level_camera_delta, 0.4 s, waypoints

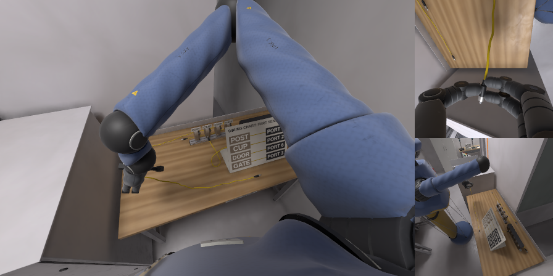R -294 533 278, -47 84 27, 0 30 -95, 4, tips 0 -16 158, 15 11 160, -15 12 160. Base. Head -15 48. Camera 842, 0 75 67, 100 0 0

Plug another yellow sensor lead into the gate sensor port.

R425432491494503507496t500506497i500495498m500494497 B500500500
